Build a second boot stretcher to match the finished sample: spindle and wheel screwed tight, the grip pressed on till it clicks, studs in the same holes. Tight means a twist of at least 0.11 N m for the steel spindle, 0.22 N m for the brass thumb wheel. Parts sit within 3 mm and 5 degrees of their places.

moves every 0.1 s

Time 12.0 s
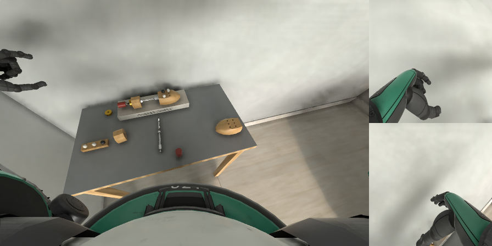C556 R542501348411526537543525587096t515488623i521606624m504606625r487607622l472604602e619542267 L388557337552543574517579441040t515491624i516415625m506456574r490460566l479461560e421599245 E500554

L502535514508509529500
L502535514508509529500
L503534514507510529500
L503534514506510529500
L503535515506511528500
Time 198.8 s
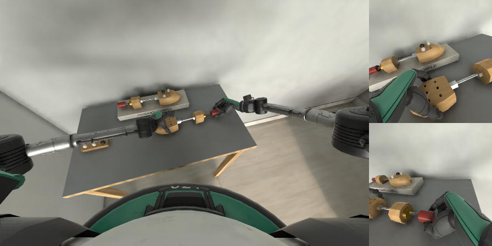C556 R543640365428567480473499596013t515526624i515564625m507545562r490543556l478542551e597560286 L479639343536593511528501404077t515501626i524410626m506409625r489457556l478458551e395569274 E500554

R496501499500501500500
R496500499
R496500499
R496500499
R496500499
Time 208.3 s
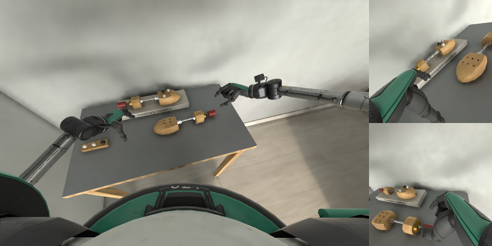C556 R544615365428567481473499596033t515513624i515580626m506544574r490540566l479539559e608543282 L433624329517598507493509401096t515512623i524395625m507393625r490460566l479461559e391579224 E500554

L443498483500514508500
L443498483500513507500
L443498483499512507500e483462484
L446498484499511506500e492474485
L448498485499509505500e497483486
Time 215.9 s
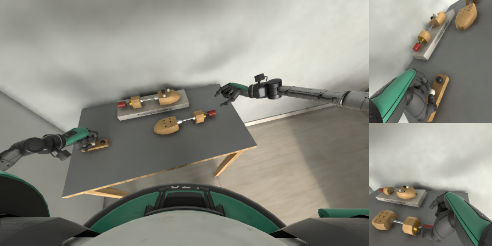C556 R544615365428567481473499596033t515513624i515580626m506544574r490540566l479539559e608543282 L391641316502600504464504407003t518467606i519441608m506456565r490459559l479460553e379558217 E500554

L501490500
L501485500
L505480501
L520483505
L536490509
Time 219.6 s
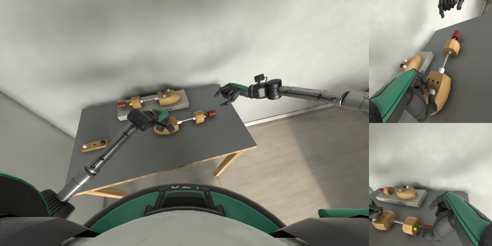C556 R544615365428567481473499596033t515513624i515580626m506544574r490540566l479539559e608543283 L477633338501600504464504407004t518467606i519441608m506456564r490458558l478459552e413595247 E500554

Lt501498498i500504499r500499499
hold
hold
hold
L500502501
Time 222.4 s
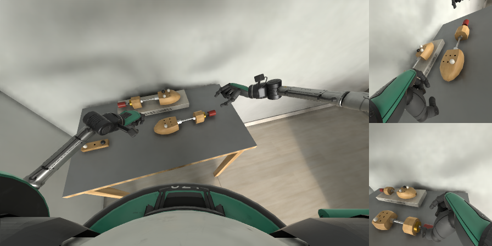C556 R544615365428567481473499596033t515513624i515580626m506544574r490540566l479539559e608543283 L444628330502600504465504407014t518474606i517432608m506457574r490459565l479460559e390580233 E500554

L440503485r500501501l500501501
L440503485500501500500e474457477
L440503485e480460479
L442502486e486466482
L447503487e492475485
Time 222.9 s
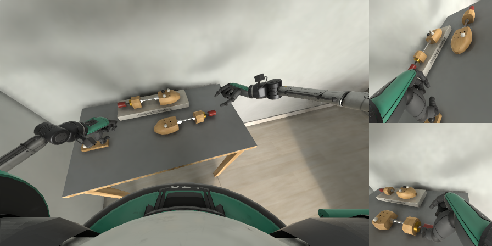C556 R544615365428567481473499596033t515513624i515580626m506544574r490540566l479539559e608543283 L413630322502600504464505407014t518474606i517432608m506457574r490460566l478461560e378558222 E500554

L460510490e497487491
L475515493e499495497
L488512497e499498500
L496505499
hold
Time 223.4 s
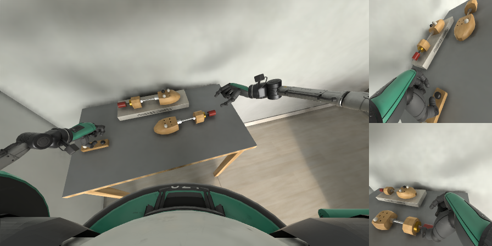C556 R544615365428567481473499596033t515513624i515580626m506544574r490540566l479539559e608543282 L400635319501600504464504407014t518474606i517432608m506457574r490460566l478461560e377555219 E500554

hold
hold
hold
hold
L499509500t499503500i500498500
L498518500
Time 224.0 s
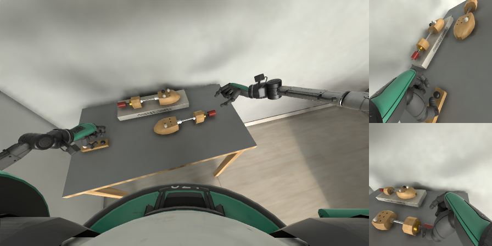C556 R544615365428567481473499596033t515513624i515580626m506544574r490540566l479539559e608543283 L400638319501600504464504407016t517475606i517431608m506457574r490460566l478461560e376555220 E500554

L497521500
L498517500
L499510500
hold
hold
hold
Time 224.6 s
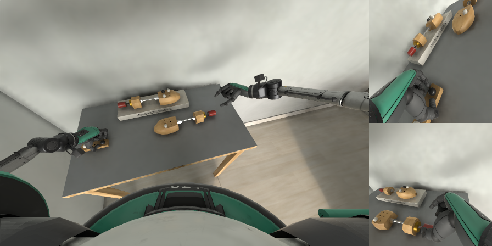C556 R544615365428567481473499596033t515513624i515580626m506544574r490540566l479539559e608543283 L400644319501600504464504407018t517476606i517430608m506457574r490460566l478461560e377557222 E500554

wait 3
L501500499t500495500i500505500
L502500500
Lt501496500i501505500
Lt501498500i501505500
Li501505500
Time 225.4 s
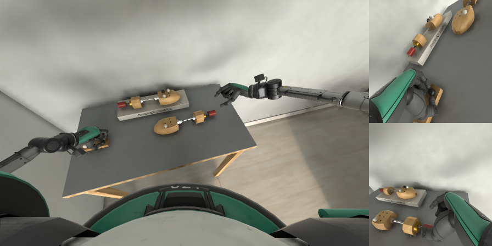C556 R544615365428567481473499596033t515513624i515580626m506544574r490540566l479539559e608543283 L400644319501600504464504407010t517472606i518436608m506457574r490460566l478461560e377558222 E500554

Lt500498500i500505500
Lt500497500i500505500
Lt500500499i500501499
Lt500498499i501503498m500499498r500500498l501499498
Lm500500497r500500497
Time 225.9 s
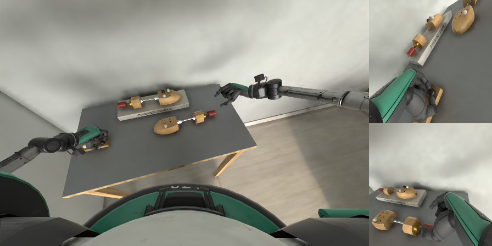C556 R544615365428567481473499596033t515513624i515580626m506544574r490540566l479539559e608543283 L401644319501600504464504407007t518470606i518440608m506456573r490460565l479461559e377558222 E500554

Lt500496499i500504498m500500497l501500497
Lm500500497r500500497l500500498
Lm500500497r500500497l500500498
Lm500500497l500500498
Lm500500497r500500497l500499498
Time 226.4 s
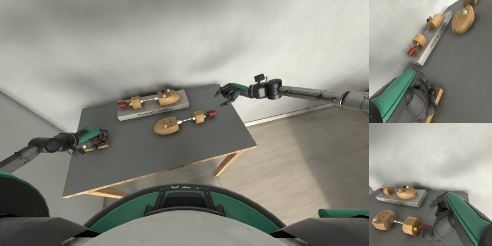C556 R544615365428567481473499596033t515513624i515580626m506544574r490540566l479539559e608543283 L400644319501600504464504407006t518469606i518439608m506457568r490460561l479460555e377558222 E500554

L500498499m500500497r500499498l500499498
L500496500i501505498m500499498r500499498l500499498
L501493500
L501492500
L501491500m500500499r500499499
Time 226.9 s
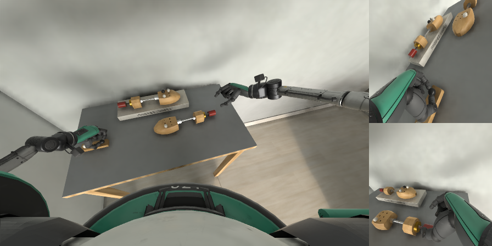C556 R544615365428567481473499596033t515513624i515580626m506544574r490540566l479539559e608543283 L401641319501600504464504407006t518469606i518439608m506456565r490459558l478459553e377557221 E500554

L500489500
L501485500
L505481501
L519483505
L534490509
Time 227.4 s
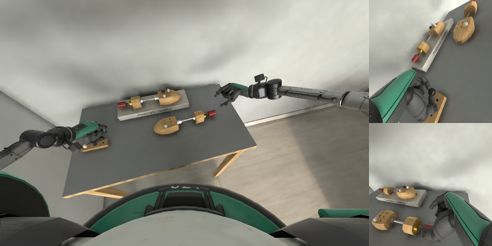C556 R544615365428567481473499596033t515513624i515580626m506544574r490540566l479539559e608543283 L406633320501600504464504407006t518468606i518439608m506456564r490458558l478459553e377555220 E500554

L547494512
L554496513
L558495515
L560495515
L560495515500499500500
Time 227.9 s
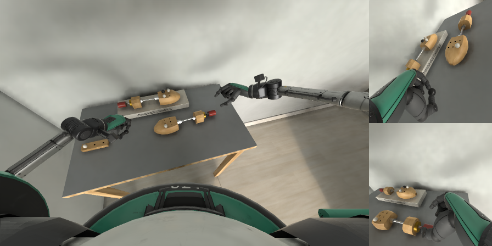C556 R544615365428567481473499596033t515513624i515580626m506544574r490540566l479539559e608543283 L435631328501600503464504407006t518468606i518439608m506456564r490458558l478459553e382570229 E500554

L560495515
L561494515
L561494515
L560494515
L558494515
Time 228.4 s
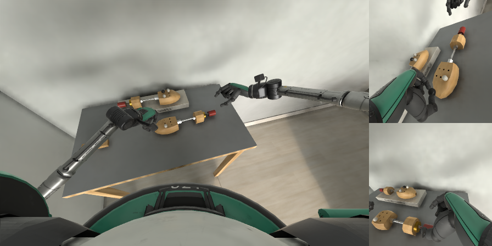C556 R544615365428567481473499596033t515513624i515580626m506544574r490540566l479539559e608543282 L466627336501600503464503407006t518468606i518439608m506456564r490458558l478459553e402589243 E500554

L553495514
L545497512
L531505508
L517512504
L506510501
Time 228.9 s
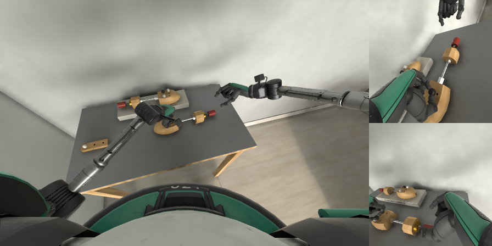C556 R544615365428567481473499596033t515513624i515580626m506544574r490540566l479539559e608543282 L484629340501600503464503407006t518468606i518439608m506456564r490458558l478459553e417596253 E500554

L501504500
hold
hold
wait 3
L499501499
L499503499
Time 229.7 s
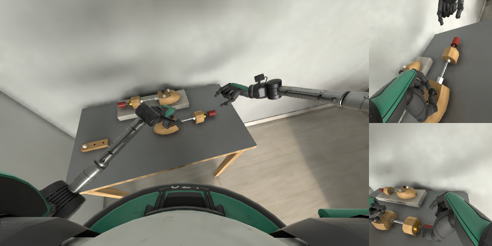C556 R544615365428567481473499596033t515513624i515580626m506544574r490540566l479539559e608543283 L484630340501600504464504407006t518468606i518439608m506456564r490458558l478459553e417596253 E500554

L499504499
L500505500
L500504500
L500503500
L500503499
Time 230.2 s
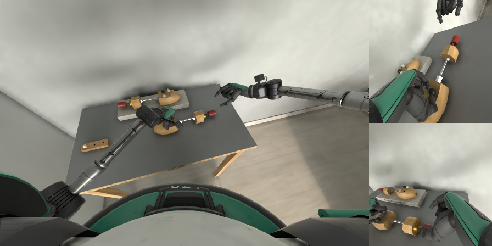C556 R544615365428567481473499596033t515513624i515580626m506544574r490540566l479539559e608543282 L484632340501600504464504407006t518468606i518439608m506456564r490458558l478459553e417596252 E500554

L500503499
L500502500
L500501500
hold
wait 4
L500501500
